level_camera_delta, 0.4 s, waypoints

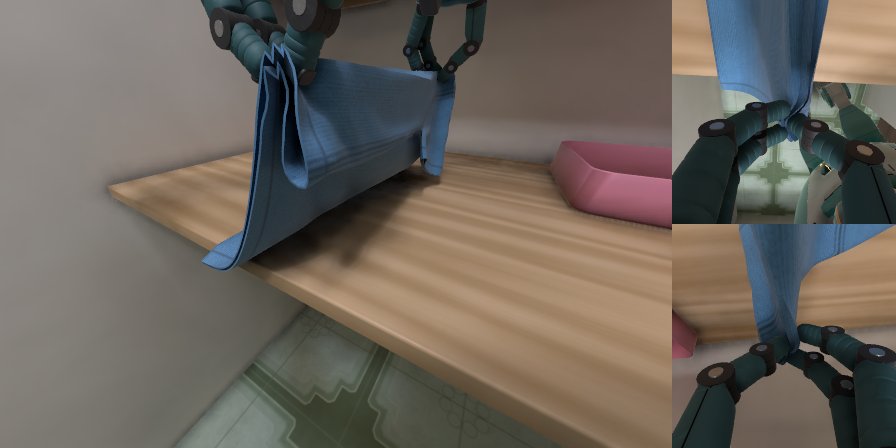R 168 -27 436, 25 84 49, -84 -6 54, 0, tips 0 -4 145, 12 18 145, -12 7 148. L -29 -19 150, 0 100 0, 84 0 -54, 0, tips 0 11 145, 12 -3 146, -12 -3 146. Base. Head -3 30. Camera 949, 0 50 87, 100 0 0

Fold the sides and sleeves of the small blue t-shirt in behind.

R497501505500500499500t500509495i500501500m500489495 L498499502t500476487i500517490m500518490 B500500500
